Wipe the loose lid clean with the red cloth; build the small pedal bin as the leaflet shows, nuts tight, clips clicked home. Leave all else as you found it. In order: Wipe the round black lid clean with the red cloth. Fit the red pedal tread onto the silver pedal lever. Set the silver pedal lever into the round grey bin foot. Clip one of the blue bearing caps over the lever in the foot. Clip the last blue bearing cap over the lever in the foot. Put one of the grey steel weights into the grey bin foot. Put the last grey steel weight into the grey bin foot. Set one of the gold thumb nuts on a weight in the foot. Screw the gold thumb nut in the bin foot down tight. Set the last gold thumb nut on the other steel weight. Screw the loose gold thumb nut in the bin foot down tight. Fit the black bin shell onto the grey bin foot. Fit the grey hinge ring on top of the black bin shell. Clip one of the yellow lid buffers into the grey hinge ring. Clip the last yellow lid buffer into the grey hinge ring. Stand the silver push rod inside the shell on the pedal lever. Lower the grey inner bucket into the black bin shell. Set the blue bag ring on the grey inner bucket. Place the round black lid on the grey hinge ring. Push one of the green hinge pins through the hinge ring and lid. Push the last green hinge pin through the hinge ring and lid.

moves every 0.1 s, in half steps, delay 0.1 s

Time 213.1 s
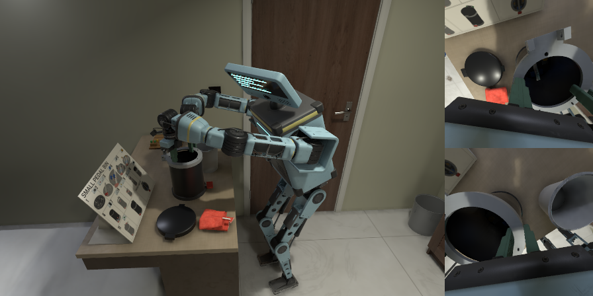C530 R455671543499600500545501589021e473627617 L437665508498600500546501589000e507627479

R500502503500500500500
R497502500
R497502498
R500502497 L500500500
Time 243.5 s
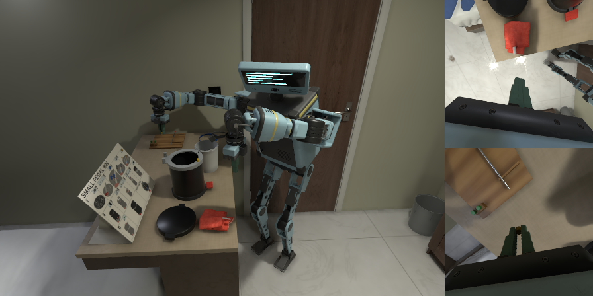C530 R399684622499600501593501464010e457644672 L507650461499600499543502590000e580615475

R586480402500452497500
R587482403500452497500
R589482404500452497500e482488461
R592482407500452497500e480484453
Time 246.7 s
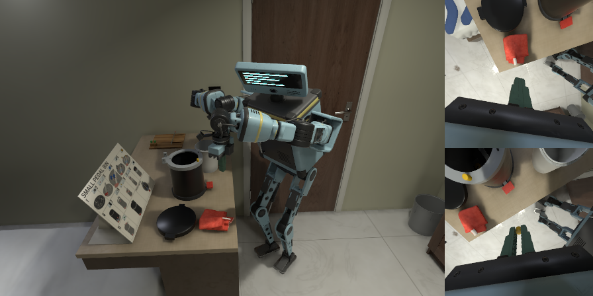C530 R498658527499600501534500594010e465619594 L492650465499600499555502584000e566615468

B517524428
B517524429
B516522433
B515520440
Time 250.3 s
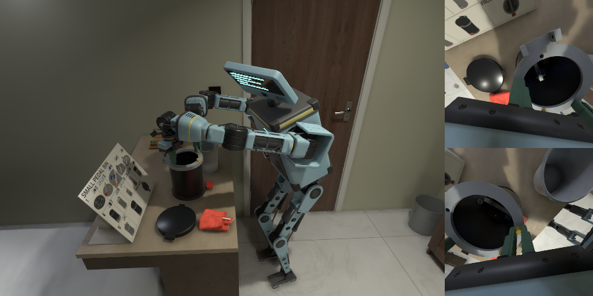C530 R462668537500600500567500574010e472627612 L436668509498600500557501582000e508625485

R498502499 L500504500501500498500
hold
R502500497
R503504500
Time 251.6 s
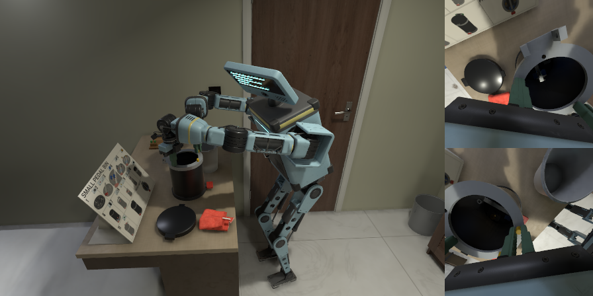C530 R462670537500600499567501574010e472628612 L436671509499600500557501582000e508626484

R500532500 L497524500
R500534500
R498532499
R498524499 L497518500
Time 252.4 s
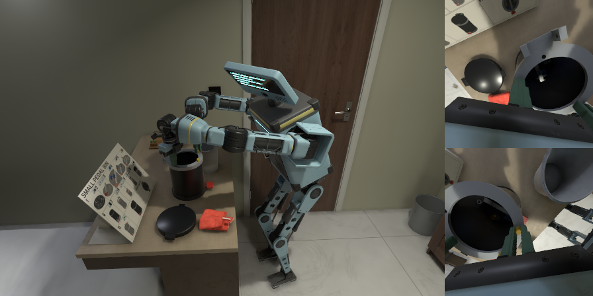C530 R462670537500600500567500574010e472628612 L436671509499600500557501582000e508627484

hold
L500498500
hold
R500500500500500500510
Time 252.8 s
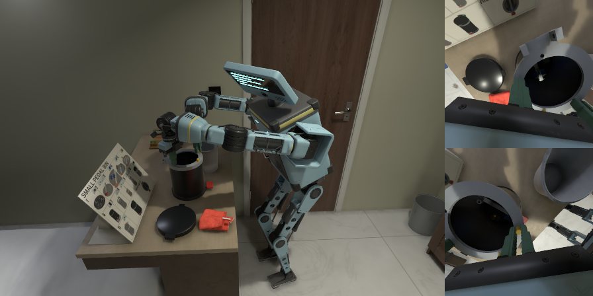C530 R462670537500600500567500574010e472628612 L436668509499600500557501582000e508626484

R500500500500500500509
hold
hold
R500498500
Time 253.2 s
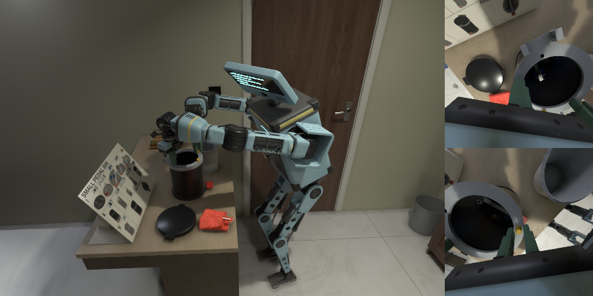C530 R462669537500600500567500574019e472628612 L436668509499600500557501582000e508625484

R500478500
R499456504
R497456530500502500500
R492472561500504500500e501480556
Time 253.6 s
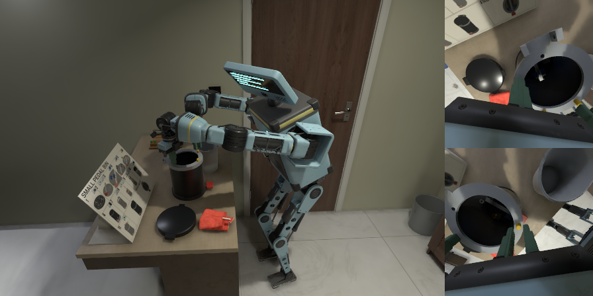C530 R462663538500600500567500574019e473626612 L436668509499600500557501582000e508625484

R481488596500510500500
R470500617500516500500
R461510626501520498500
R456516622501520498500
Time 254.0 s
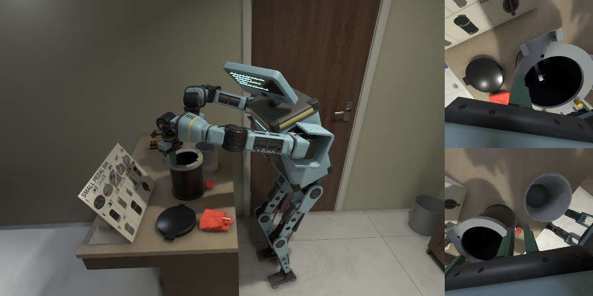C530 R457661559500600499573501568019e473624630 L436668509499600500557501582000e508626484

R450520620500520500500
R447524618500522500500
R444528615501522498500e525522576
R441530613503522500500e529518569
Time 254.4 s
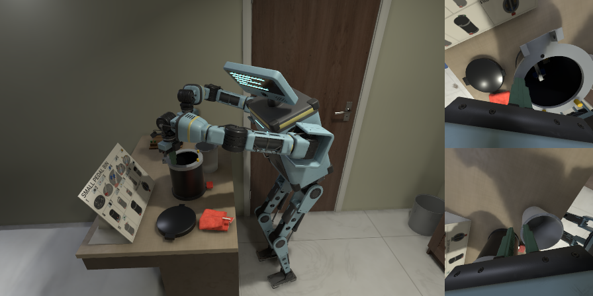C530 R446666586500600499583500555019e477630652 L436668509499600500557500582000e508626484

R437530611502522501500e525516556
R436534609500524500500
R435532611500524500500
R434532608502524501500
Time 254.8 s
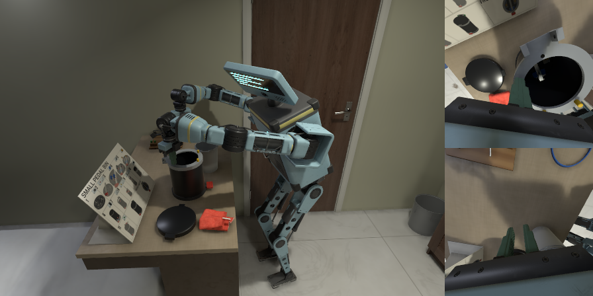C530 R433672610501600499592500540019e483634665 L436669509499600500557500582000e508626484

R435536607502522501500
R435538607500522500500
R434540608500524500500
R435546607502522501500e495508494
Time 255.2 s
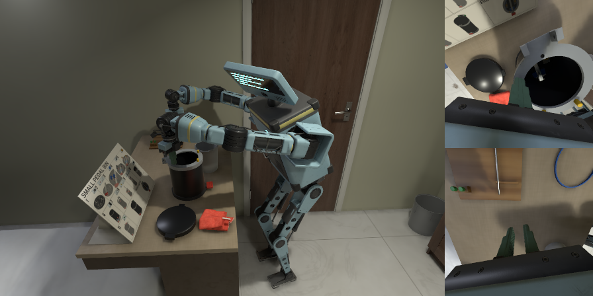C530 R418680634501600499597500523019e485638670 L436668509499600500557501582000e508626484

R439552602502520501500
R445560596502520501500
R455582584502520501500
R467596565502516501500
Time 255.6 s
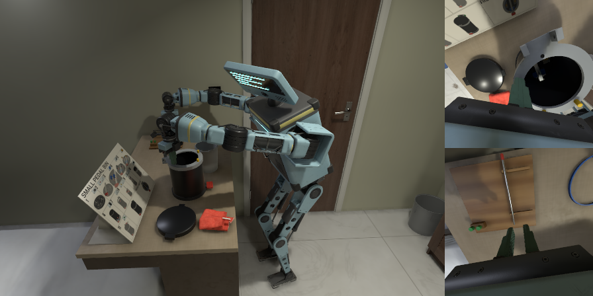C530 R405695658501600499600499505019e482644665 L436669509499600500557501582000e508625484

R481592536502510501500
R492574511
R497542498500502500500
R498514496
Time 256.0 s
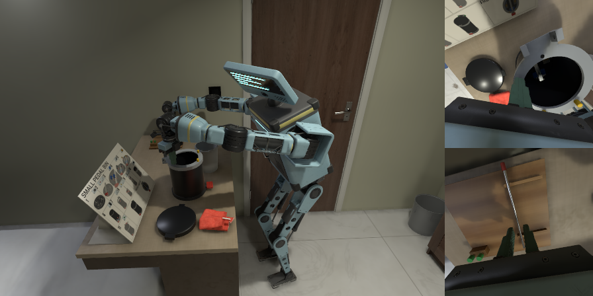C530 R403710663501600500600499501019e480650661 L436669509499600500557501582000e508625484

hold
hold
R500512497500500503500
R500524497500502503500
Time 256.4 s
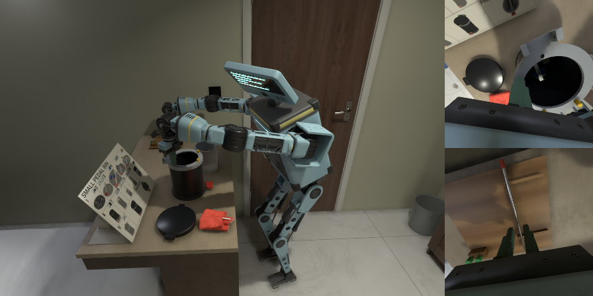C530 R402711663501600500600499500019e479651660 L436668509499600500557500582000e508625484

R500528497
R498526499
R500516500
hold
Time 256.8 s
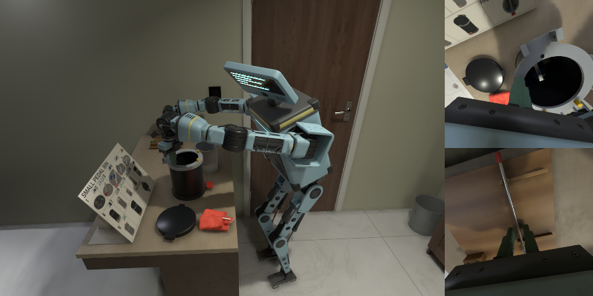C530 R402717662500600500600500499019e479653660 L436669509499600500557500582000e508625484

hold
R500500500
R500500500502500501481 L500496500500500500519
L500470500502498501500
R500500500500500500500 L506438499504492498500
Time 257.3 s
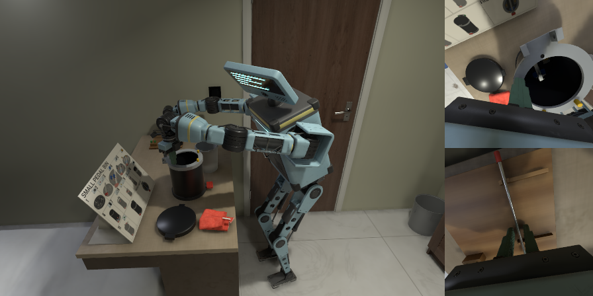C530 R402717662499600500600501499012e480653661 L436668509499600500556500583008e508624485

L524416491514474495500
L546412479523454490500e527458448
L570426460530440483500e540466403
R501494498 L588446453532436477500e553484375
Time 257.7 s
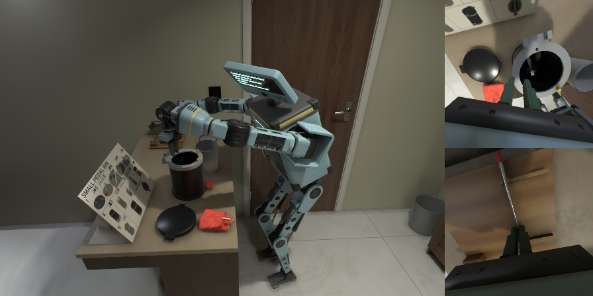C530 R402717663499600500600501500004e479653661 L441652507502600510540490591019e511618481

R501472498 L602462451532434471500e565502366
R501448496500500500500 L607478457532434467500e575512369
R501434478497490500500 L604498468528442466500e577524383
R506432455493476500500 L593518482524452468500e572530404
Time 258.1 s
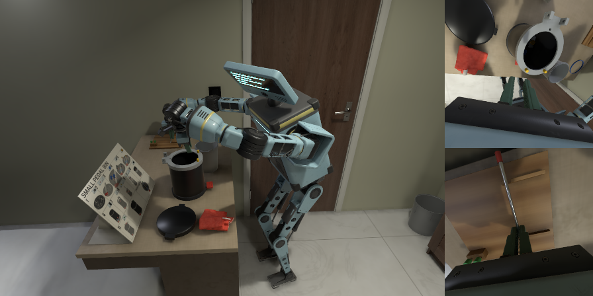C530 R402711662499600500600501500004e480651662 L461643498509593536489465593019e525617453

R518438426490464500500 L563536502516468475500e548530439
R525434404486456502500 L530534517508486486500
R535442394485452504500 L511526516502496494500
R541448391484450505500
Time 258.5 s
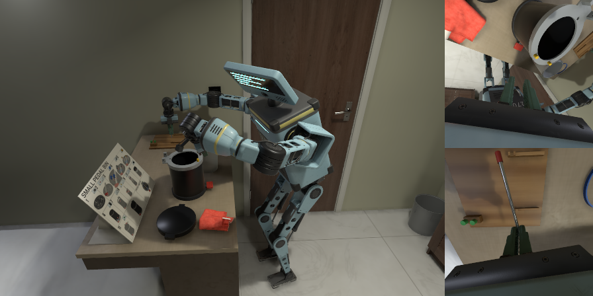C530 R406696647499600493597503524004e482645666 L476649497514586550460459582019e535622439

R551450391482448507500
R557452393481446508500e511488516
R561456395483444510500e510490513
R565458396482442511500e509494512
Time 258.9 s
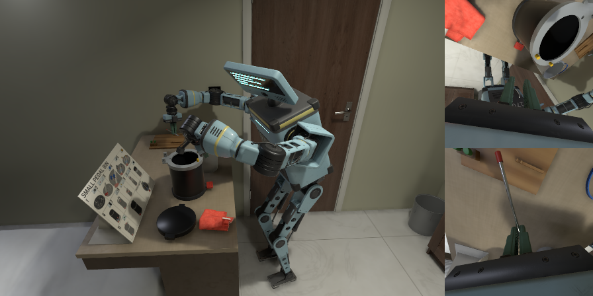C530 R417685624499598481580513559004e485643670 L476650498514585550459459582019e535623439

R569462397482442514500e505498506
R573462399480442517500e505500506
R576462402480444520500e505500506
R579470404482444521500e498502499
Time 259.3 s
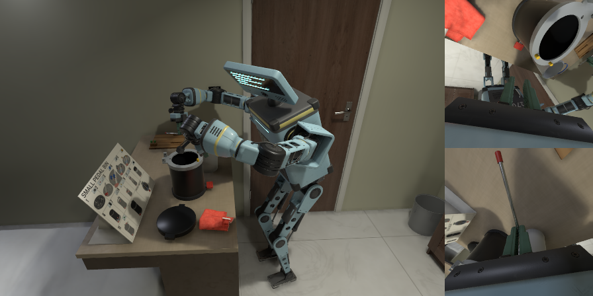C530 R431676601499595467546530584004e486641672 L476650498514585550460459582019e536623439

R580468403480444523500e496500495
R582474404479444524500
R583478405481446526500
R585482406481448528500
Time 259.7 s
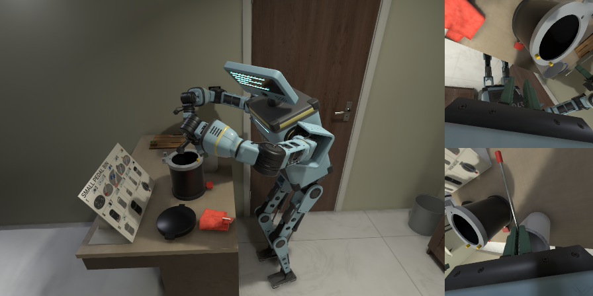C530 R449670581499589454502546589004e486642671 L476650498514585550460459582019e535623439

R586488405483450530500e482502477
R585494406482452531500
R582502404482454531500
R580510403482456531500
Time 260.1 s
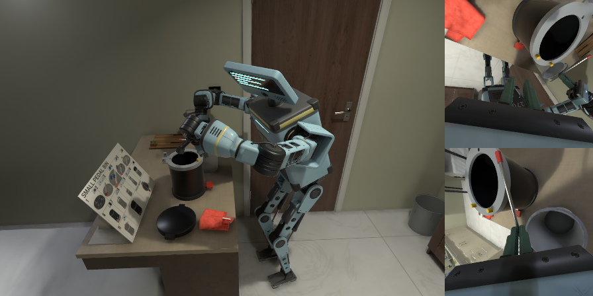C530 R468667560499582443458552575004e482643665 L476650498514585550459459582019e535623439

R574520401484460531500e466514435
R568528399484464531500e467512420
R561534395488470526500 L500500500
R552534397490478520500
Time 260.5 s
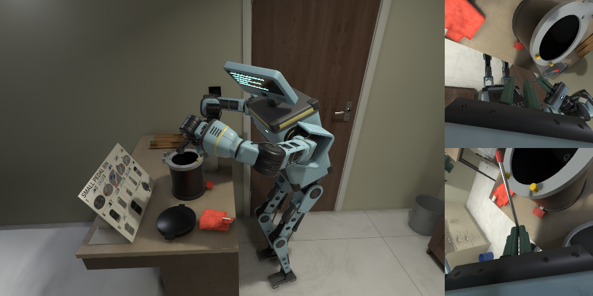C530 R484671538500575433427545551004e474646650 L476650498514585550459459582019e535623439

R540524413494490511500
R529512437498498503500
R515504466
hold
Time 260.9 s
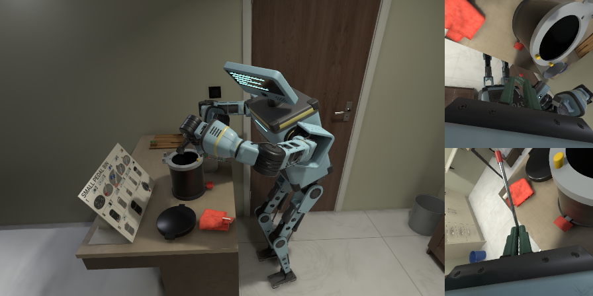C530 R494677519500572430418540541004e470649629 L476650498514585550460459582019e535623439

hold
R499500502
hold
hold
L504512505
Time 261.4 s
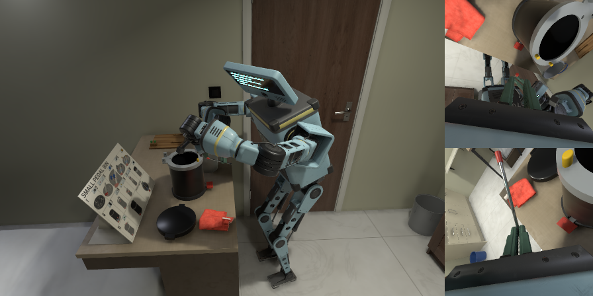C530 R494677518500571430418540541004e470649629 L476650498514585550460459582019e535623439

L509526512502498501500
L509532514
L508528513
L506526515
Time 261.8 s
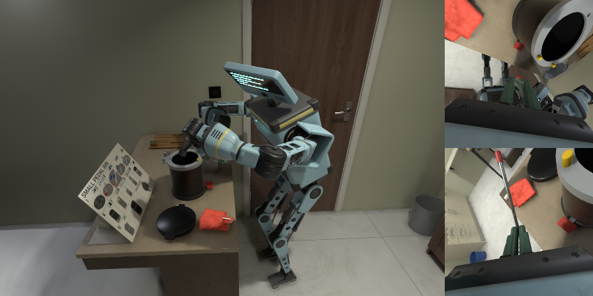C530 R494677518500571430418540541004e470649629 L478656500513585551459458581019e536626437

L504524515
L503516510
hold
hold
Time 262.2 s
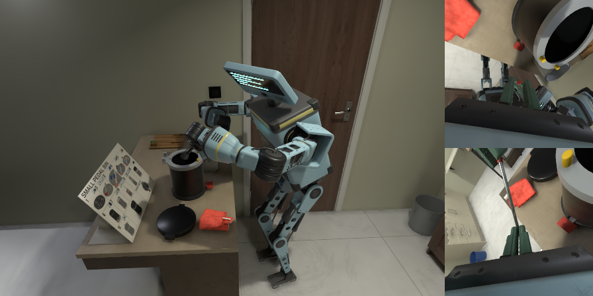C530 R494677518500571430418540541004e470649629 L479660503513585551459458581019e536628437

hold
L498500499500500500481
hold
hold
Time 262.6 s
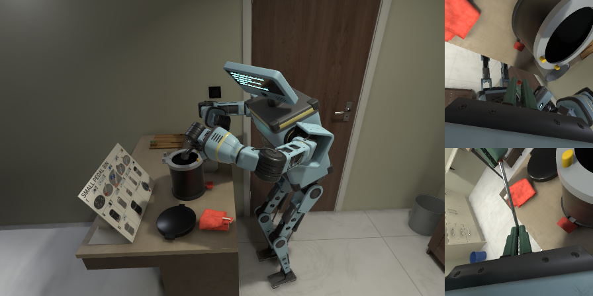C530 R494677518500572430418540541004e470649629 L478660503513585551459458581007e536628437

hold
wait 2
R500500500499500502515
hold
hold
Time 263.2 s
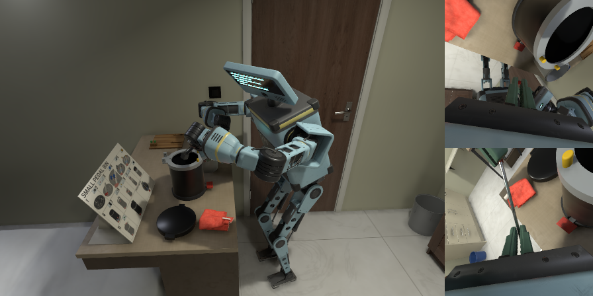C530 R494677518499571430418540541014e470649629 L478660503513585551459458581006e536628437

R500500500
R500492507
R500478523
R499468532
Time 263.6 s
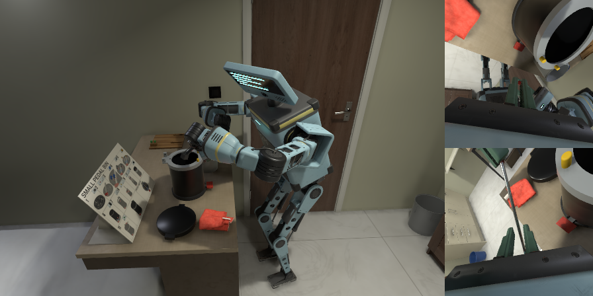C530 R494676519499571430418540541019e470649630 L478660503513585551459458581007e536628437

R500468533
R500478523
R500490510 L500500500
hold
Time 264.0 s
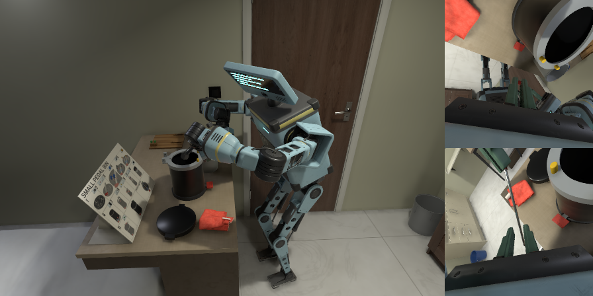C530 R494670525499571430418540541019e471645636 L478660503513585551459458581007e536628437

hold
L504496478501508508500
L509490454502518517500
L515480436505528524500e538498473
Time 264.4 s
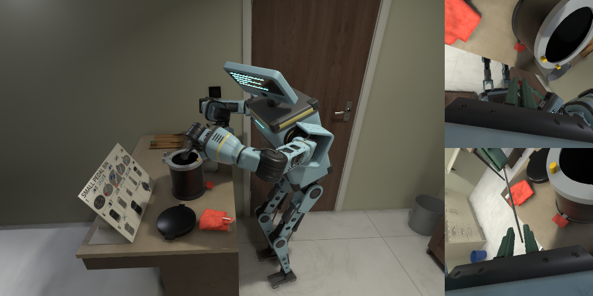C530 R494670526499571430418540541019e471645636 L479659500512585551465456583007e537628436

L516466435503536530500e538494476
L512434457502544537500e527484488
L511404486502550541500
L507386510502552544500
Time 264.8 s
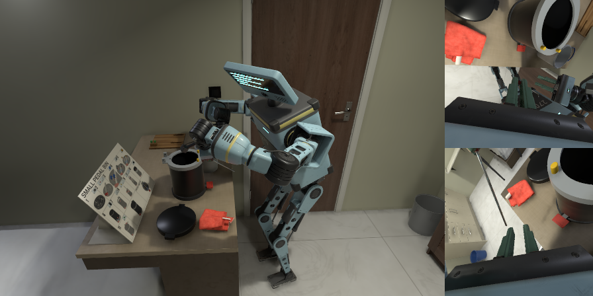C530 R494670525499571430418540541019e471645636 L482648488505586550501450586007e544627431

L504384525500552543500
L502382531499550542500e480450533
L502386531498542536500e482446537
L503404520499526522500e486452535
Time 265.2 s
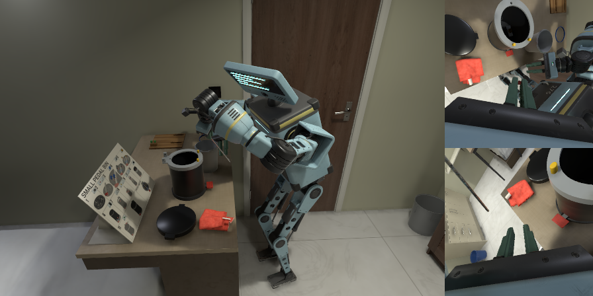C530 R494670525499571430418540541019e471645636 L483623494496587549548459577007e542618436

L505430506500510507500
L503464500
hold
hold
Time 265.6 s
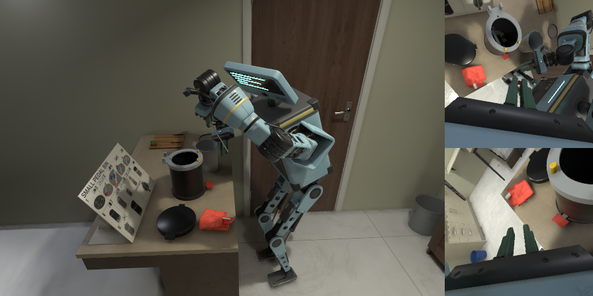C530 R494670525499571430418540541019e471645636 L483610495495587549557462573007e540610442

hold
hold
B500503493
L500500500 B500508480
B500514464
